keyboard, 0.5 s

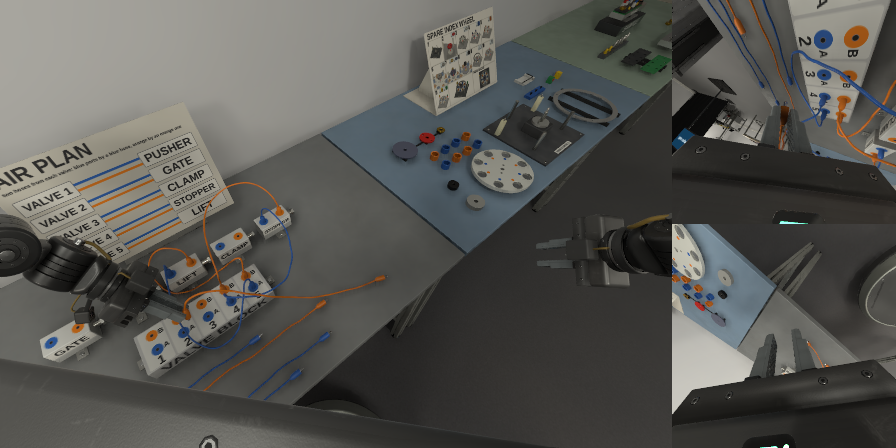R 399 502 297, -22 86 45, -7 45 -89, 22. L -314 599 221, 68 72 -13, -13 29 95, 11. Base. Camera 751, 0 81 59, 100 0 0

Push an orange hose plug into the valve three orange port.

L> a18 f64 w46 i13 q1 l1 x11
